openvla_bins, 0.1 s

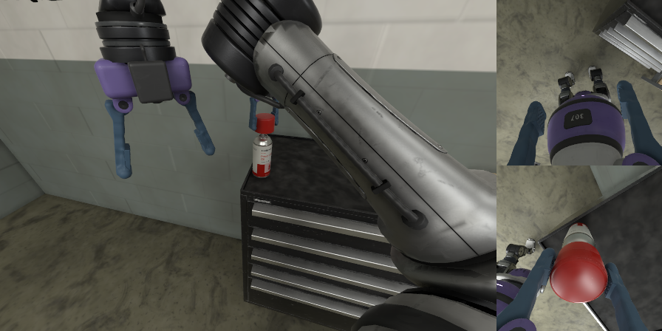R 49 -136 578, 0 83 56, 86 -28 42, 66. L -114 -15 266, 0 83 56, 86 -28 42, 100. Camera 404, 0 -83 -56

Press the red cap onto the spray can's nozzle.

127 132 131 128 128 128 144 128 128 128 128 128 128 255
